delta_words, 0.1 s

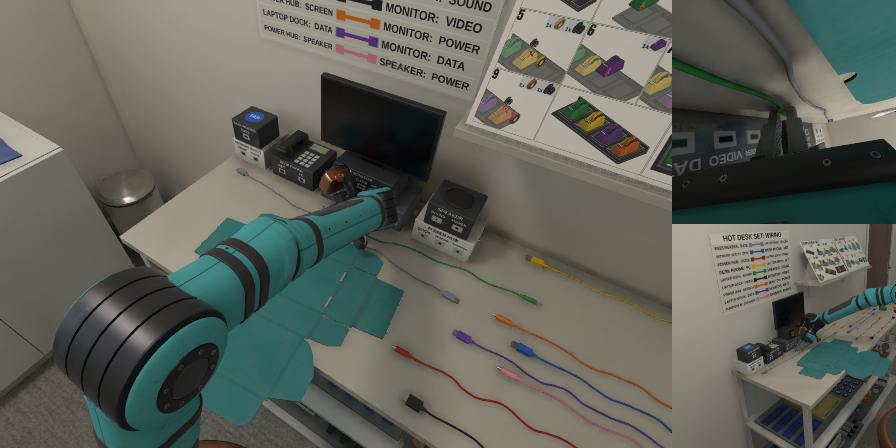R 2 718 721, -45 64 62, -81 -1 -58, 9. Camera 1555, 2 73 68, 100 -3 0

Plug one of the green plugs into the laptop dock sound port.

R right 0 close 9
